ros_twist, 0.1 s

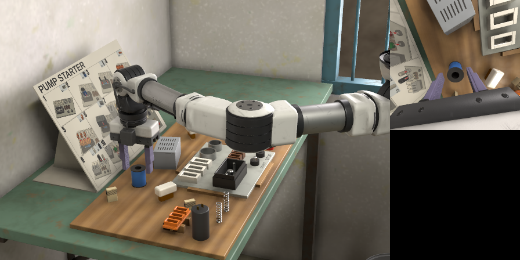R 827 180 63, -1 -2 -100, -99 -16 1, 54. Camera -35 1311 791, 48 -78 -41, -86 -51 -3

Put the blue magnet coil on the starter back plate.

twist: {linear: {x: 0.000, y: 0.000, z: 0.000}, angular: {x: 0.00, y: 0.00, z: 0.00}}
gripper: {position: 0.028}
